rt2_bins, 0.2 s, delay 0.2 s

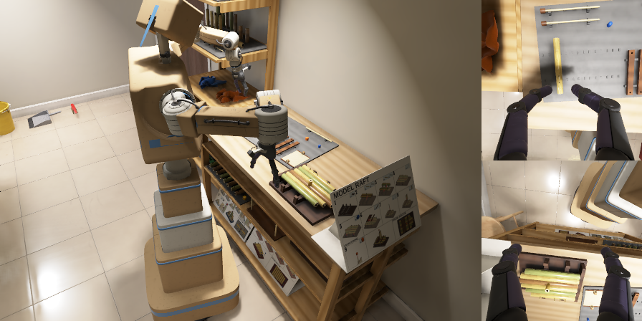R 316 -275 204, -4 -4 -100, -35 94 -3, 126, tips 0 -74 146, 0 74 147. L 441 454 202, 25 9 -96, 35 -94 0, 31, tips 0 24 146, 0 -23 147. Base. Camera -46 -1192 1010, 22 77 -60, 96 -28 1

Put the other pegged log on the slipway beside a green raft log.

0 128 127 128 128 128 128 0 128 128 128 128 128 128 128 127 128 128 128 128 194 128 128 128 128 128 128 128 128 128
